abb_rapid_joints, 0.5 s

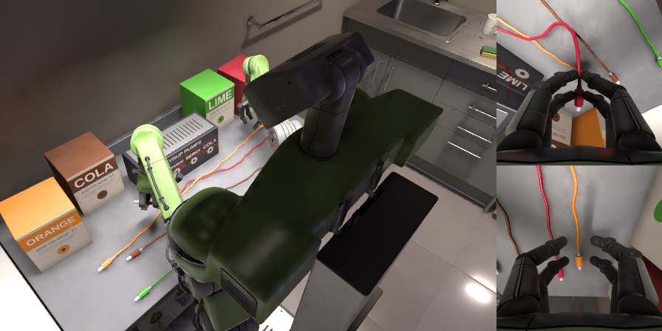R joints 28 28 38 44 125 141 93, 565 -462 72, 0 -2 -100, 100 7 0, 34, tips 18 -25 146, 18 25 147, -18 25 147, -18 -25 147. L joints -18 -20 93 46 106 158 79, 478 88 131, 6 7 -100, -67 75 1, 2, tips 19 8 148, 18 -9 148, -18 -13 146, -18 13 146. Torso joints 703. Base. Camera -165 403 1025, 44 -52 -73, -73 -68 4
T_ROB_R: MoveAbsJ [28.2,28.3,37.6,44.0,124.7,140.6,93.2], vmax, fine, tool0;
T_ROB_R: g_MoveTo 34.0;
T_ROB_R: Set_thumb [18.4,-24.8,146.4];
T_ROB_R: Set_index [18.4,25.1,146.8];
T_ROB_R: Set_middle [-18.4,25.1,146.8];
T_ROB_R: Set_ring [-18.4,-25.1,146.6];
T_ROB_L: MoveAbsJ [-18.3,-19.6,92.6,46.1,105.5,158.3,78.5], vmax, fine, tool0;
T_ROB_L: g_MoveTo 1.9;
T_ROB_L: Set_thumb [18.6,8.5,148.3];
T_ROB_L: Set_index [18.4,-9.4,147.6];
T_ROB_L: Set_middle [-18.4,-13.0,145.8];
T_ROB_L: Set_ring [-18.4,13.4,146.1];
Set_torso [703.0];
Set_base [0.0,0.0,0.0];

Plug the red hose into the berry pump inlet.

T_ROB_R: MoveAbsJ [28.3,28.5,37.1,44.5,124.4,141.0,92.8], vmax, fine, tool0;
T_ROB_R: g_MoveTo 33.6;
T_ROB_R: Set_thumb [18.4,-24.8,147.1];
T_ROB_R: Set_index [18.4,24.7,146.9];
T_ROB_R: Set_middle [-18.4,24.7,146.9];
T_ROB_R: Set_ring [-18.4,-25.6,146.8];
T_ROB_L: MoveAbsJ [-24.0,-12.2,88.4,40.7,113.1,152.0,70.2], vmax, fine, tool0;
T_ROB_L: g_MoveTo 0.0;
T_ROB_L: Set_thumb [18.4,-24.0,127.6];
T_ROB_L: Set_index [18.4,32.1,118.1];
T_ROB_L: Set_middle [-18.4,23.8,122.4];
T_ROB_L: Set_ring [-18.4,-24.0,122.4];
Set_base [0.1,0.0,0.0];
